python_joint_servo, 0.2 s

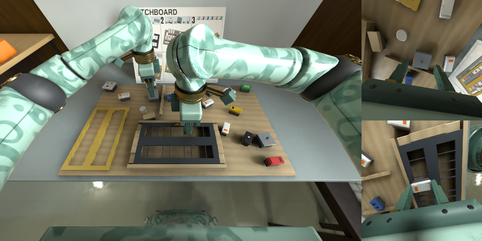R joints 104 17 -80 114 135 -124 50, 427 -22 884, 0 0 -100, -100 0 0, 44. L joints 96 20 -68 77 124 -133 22, 614 119 869, 0 0 -100, 98 19 0, 60. Torso joints 178. Base. Head 0 54. Camera 215 0 1199, 58 0 -81, 0 -100 0
right.servo_j([1.807, 0.300, -1.391, 1.983, 2.348, -2.171, 0.865])
right.gripper.move(0.044)
left.servo_j([1.676, 0.354, -1.192, 1.339, 2.172, -2.314, 0.389])
left.gripper.move(0.060)
torso.move(0.178)
base.move(0.000, 0.000, 0.000)
head.move(0.000, 0.950)

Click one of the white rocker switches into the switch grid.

right.servo_j([1.791, 0.301, -1.396, 1.987, 2.327, -2.166, 0.862])
right.gripper.move(0.035)
left.servo_j([1.654, 0.357, -1.189, 1.343, 2.145, -2.298, 0.383])
